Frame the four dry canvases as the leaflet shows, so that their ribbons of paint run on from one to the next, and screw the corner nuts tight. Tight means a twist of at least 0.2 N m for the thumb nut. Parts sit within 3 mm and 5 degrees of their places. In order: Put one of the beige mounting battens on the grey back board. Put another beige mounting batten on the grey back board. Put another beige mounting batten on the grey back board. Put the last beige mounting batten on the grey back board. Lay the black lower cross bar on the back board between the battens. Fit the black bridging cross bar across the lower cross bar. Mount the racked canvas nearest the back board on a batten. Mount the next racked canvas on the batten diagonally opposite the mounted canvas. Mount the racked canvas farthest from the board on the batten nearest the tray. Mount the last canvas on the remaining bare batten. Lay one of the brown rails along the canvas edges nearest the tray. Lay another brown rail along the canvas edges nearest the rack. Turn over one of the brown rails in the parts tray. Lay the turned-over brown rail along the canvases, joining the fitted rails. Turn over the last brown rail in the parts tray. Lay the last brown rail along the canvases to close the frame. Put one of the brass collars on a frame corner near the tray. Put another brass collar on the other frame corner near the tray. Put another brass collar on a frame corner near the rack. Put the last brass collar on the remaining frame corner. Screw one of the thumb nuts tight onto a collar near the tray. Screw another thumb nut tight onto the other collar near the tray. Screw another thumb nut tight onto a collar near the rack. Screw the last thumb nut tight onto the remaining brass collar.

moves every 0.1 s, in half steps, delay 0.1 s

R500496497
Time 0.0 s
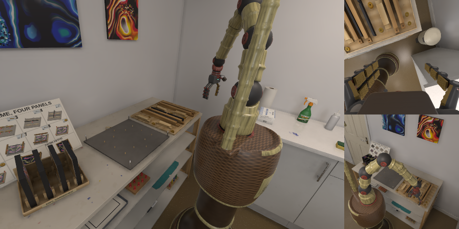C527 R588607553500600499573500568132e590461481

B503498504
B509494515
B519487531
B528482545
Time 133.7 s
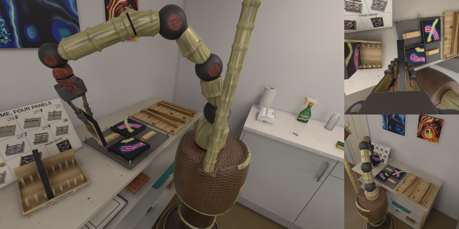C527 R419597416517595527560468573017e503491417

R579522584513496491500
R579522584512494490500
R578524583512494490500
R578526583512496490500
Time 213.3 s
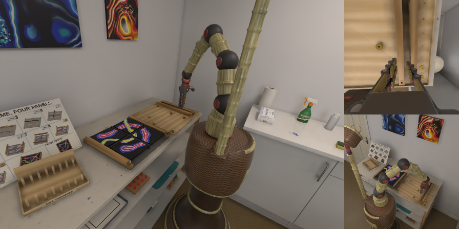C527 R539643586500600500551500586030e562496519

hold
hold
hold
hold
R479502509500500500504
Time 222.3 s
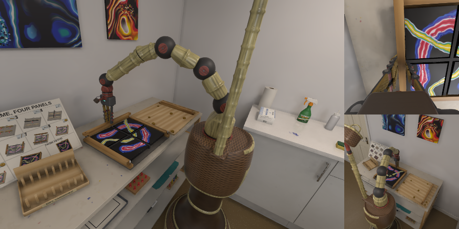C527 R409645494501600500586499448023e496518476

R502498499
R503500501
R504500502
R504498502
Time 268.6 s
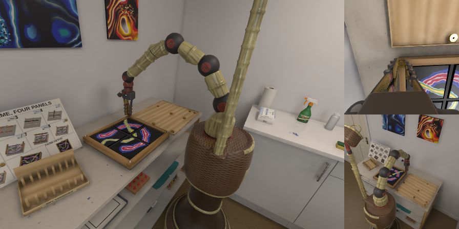C527 R432647532501600500586499449019e507513495

R504502499
hold
hold
hold
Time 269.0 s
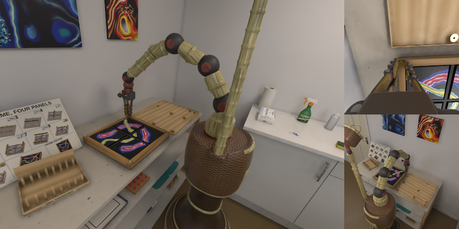C527 R433648532501600500586499449019e507514495

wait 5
R504502499
R503510501500500500515
R503510501499500498511
hold
hold
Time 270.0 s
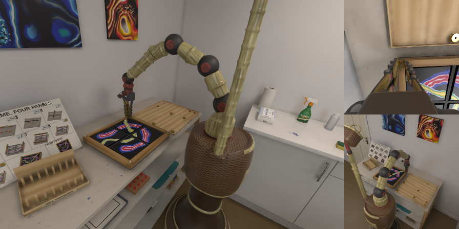C527 R433649532501600499586498449020e506515495

hold
hold
R504494502501500502503
R510476508
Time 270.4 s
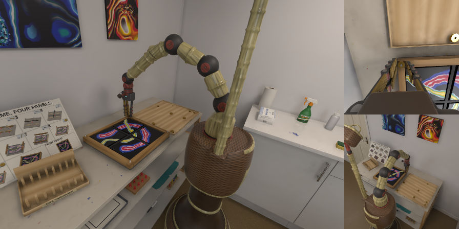C527 R433649532501600499586498449030e506515495

R518456520
R532456549
R550476577
R561494597
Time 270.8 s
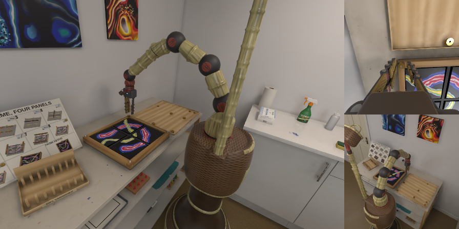C527 R435644536501600500586500449033e510511496

R563498600
R563498597
R562496595
R563496597
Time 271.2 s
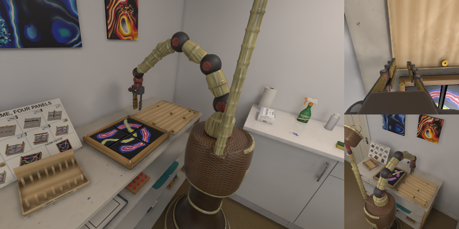C527 R449643558500600499586499449033e517511508

R563496597
R563496597
R562496595
R562496595
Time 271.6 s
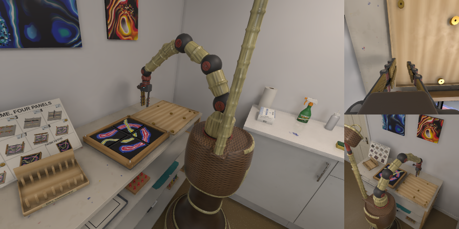C527 R461643577500600499586499449033e523514518

R562496595
R562496595
R564498594
R560496592
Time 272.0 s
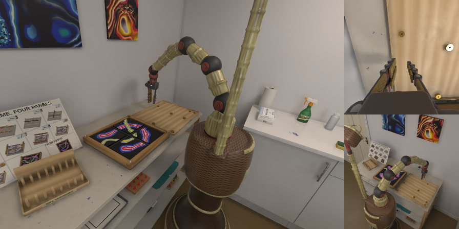C527 R472643594500600499586499449033e528517526

R555498584
R541508559
R525518534
R509514511
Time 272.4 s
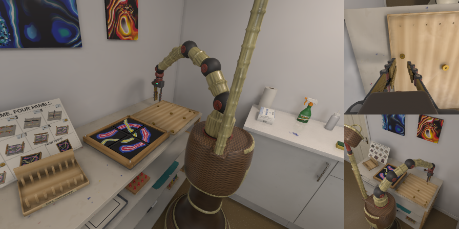C527 R483644611500600499586499449033e532522535

R503504501
hold
hold
hold
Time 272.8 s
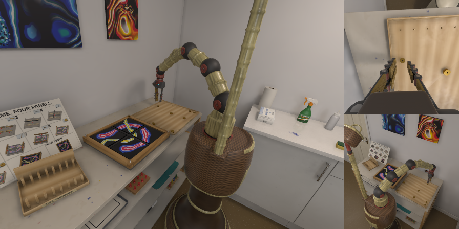C527 R484646613500600499586499449033e533524536

hold
hold
R498496494
hold
hold
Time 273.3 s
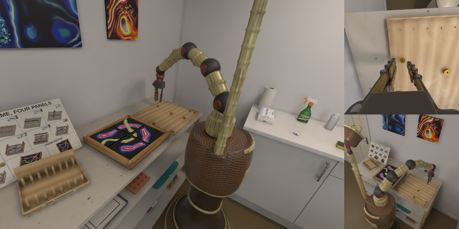C527 R483646613500600499586499449033e533524536

hold
R501514494
R502534492
R503550491
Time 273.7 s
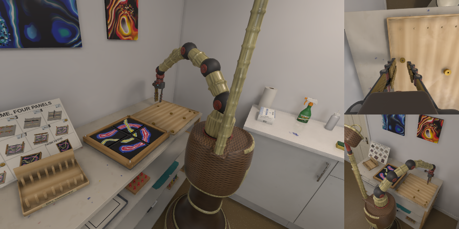C527 R483648613500600499586499449033e532524536

R503546493
R504538495
R504526495
R502510496
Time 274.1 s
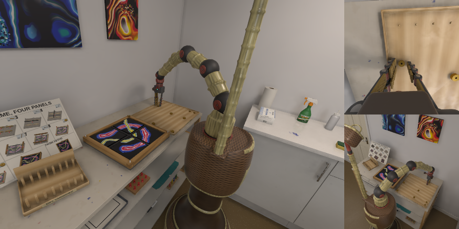C527 R484658612501600499586499449033e531530538

hold
R501498497
R501498497500500500477
hold
hold
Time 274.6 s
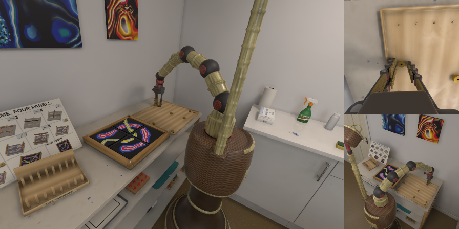C527 R484659612500600499586499449033e531530538

hold
hold
hold
hold
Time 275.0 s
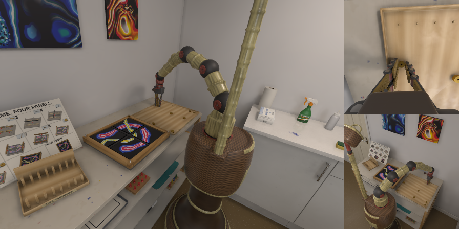C527 R484659612500600499586499449020e531530538

hold
hold
hold
R501470497
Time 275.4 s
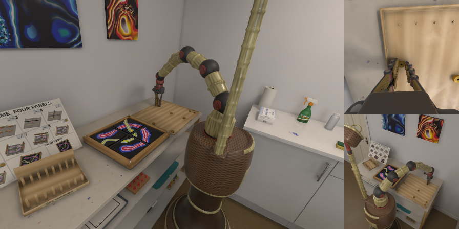C527 R484659612500600499586499449019e531530538

R501442494
R503410486
R509406466
R516430432
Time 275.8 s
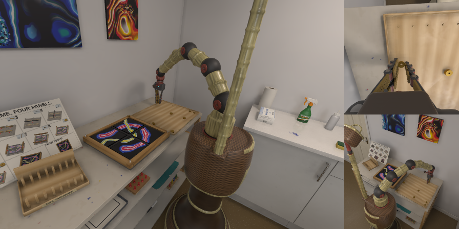C527 R485645609500600500586500449019e534520533

R522466402
R526492383
R525496381
R526496383
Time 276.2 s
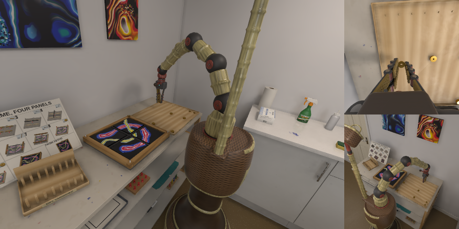C527 R489641588500600500586500449019e537507521

R527496384
R527496384
R528496382
R526496383
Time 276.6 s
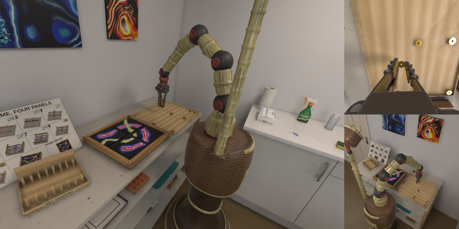C527 R494641568500600500586500449019e540499511

R526496383
R526496383
R526496383
R526496383
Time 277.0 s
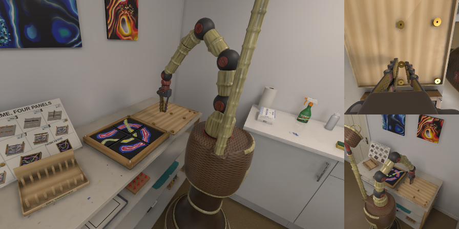C527 R499641542500600501586500449019e546490495

R527496384
R527496384
R527496384
R527498384
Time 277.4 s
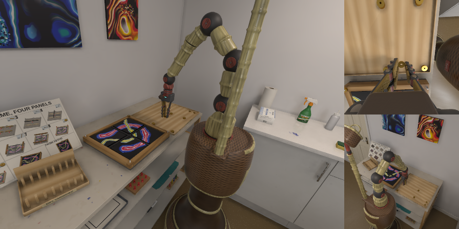C527 R505641519501600501586500449019e551485482

R527498384
R527496387
R527496394
R521496415
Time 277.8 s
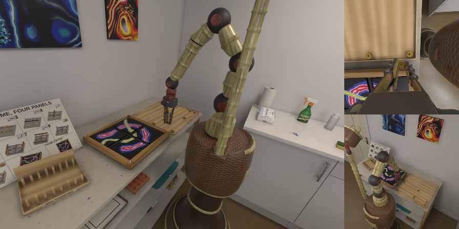C527 R510641497501600501586500449019e557482471

R516498440
R506498470
hold
hold
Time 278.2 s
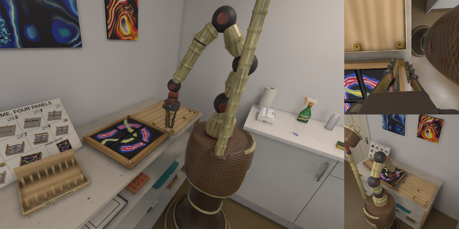C527 R512641488501600500586500449019e559481468

R501496502
hold
hold
hold
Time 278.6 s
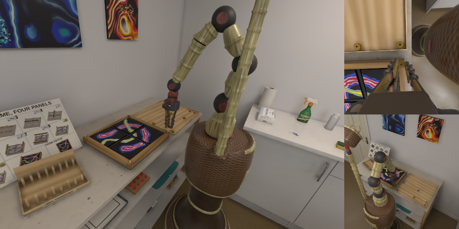C527 R512641489501600500586499449019e559481468

R504498502
hold
hold
R503496501
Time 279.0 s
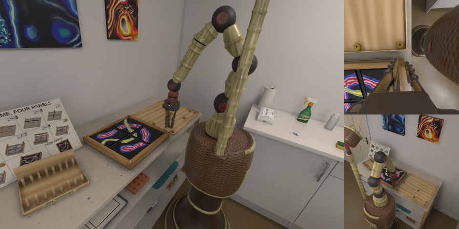C527 R512641489501600500586499449019e559481468

hold
hold
R495506489
R490514478
R491518479
